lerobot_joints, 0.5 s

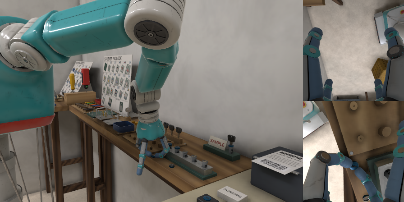R joints 46 99 -78 135 62 -49 136, 309 -405 -6, 20 4 -98, 23 -97 1, 12, tips 0 -12 111, 90 0 114, 0 13 111, -88 0 116. L joints 70 126 -63 123 -65 86 -49, 269 503 236, 0 0 -100, 42 -91 0, 126, tips 0 73 123, 73 0 123, 0 -73 123, -73 0 123. Torso joints 405. Base. Camera -240 -864 294, 75 64 -18, 65 -76 0
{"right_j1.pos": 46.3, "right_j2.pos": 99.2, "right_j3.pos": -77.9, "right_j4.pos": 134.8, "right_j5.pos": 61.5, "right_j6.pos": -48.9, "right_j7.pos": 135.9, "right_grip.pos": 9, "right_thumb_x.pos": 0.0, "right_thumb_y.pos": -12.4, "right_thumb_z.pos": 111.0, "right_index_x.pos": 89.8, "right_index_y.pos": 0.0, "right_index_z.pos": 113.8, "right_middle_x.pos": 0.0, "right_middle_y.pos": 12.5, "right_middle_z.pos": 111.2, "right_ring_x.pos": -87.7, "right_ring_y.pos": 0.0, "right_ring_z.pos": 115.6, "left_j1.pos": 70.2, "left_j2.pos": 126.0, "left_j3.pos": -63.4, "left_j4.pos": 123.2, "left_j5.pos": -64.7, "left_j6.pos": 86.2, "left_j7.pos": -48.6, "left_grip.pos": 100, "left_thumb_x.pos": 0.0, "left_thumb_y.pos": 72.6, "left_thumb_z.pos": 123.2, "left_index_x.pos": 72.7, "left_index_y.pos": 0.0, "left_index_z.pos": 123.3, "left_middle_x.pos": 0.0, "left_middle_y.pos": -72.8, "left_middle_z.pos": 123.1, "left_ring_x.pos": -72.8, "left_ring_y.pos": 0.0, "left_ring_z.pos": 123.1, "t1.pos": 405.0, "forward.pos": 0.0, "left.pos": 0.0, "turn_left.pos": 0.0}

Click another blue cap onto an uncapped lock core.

{"right_j1.pos": 47.9, "right_j2.pos": 103.4, "right_j3.pos": -76.8, "right_j4.pos": 135.4, "right_j5.pos": 67.5, "right_j6.pos": -48.4, "right_j7.pos": 130.8, "right_grip.pos": 0, "right_thumb_x.pos": 0.0, "right_thumb_y.pos": -10.1, "right_thumb_z.pos": 109.0, "right_index_x.pos": 84.2, "right_index_y.pos": 0.0, "right_index_z.pos": 116.9, "right_middle_x.pos": 0.0, "right_middle_y.pos": 7.5, "right_middle_z.pos": 108.1, "right_ring_x.pos": -90.1, "right_ring_y.pos": 0.0, "right_ring_z.pos": 113.6, "left_j1.pos": 70.2, "left_j2.pos": 126.1, "left_j3.pos": -63.4, "left_j4.pos": 123.3, "left_j5.pos": -64.7, "left_j6.pos": 86.2, "left_j7.pos": -48.6, "left_grip.pos": 100, "left_thumb_x.pos": 0.0, "left_thumb_y.pos": 72.7, "left_thumb_z.pos": 123.1, "left_index_x.pos": 72.4, "left_index_y.pos": 0.0, "left_index_z.pos": 122.7, "left_middle_x.pos": 0.0, "left_middle_y.pos": -72.8, "left_middle_z.pos": 123.1, "left_ring_x.pos": -72.8, "left_ring_y.pos": 0.0, "left_ring_z.pos": 123.1, "t1.pos": 405.0, "forward.pos": 0.0, "left.pos": 0.0, "turn_left.pos": 0.0}
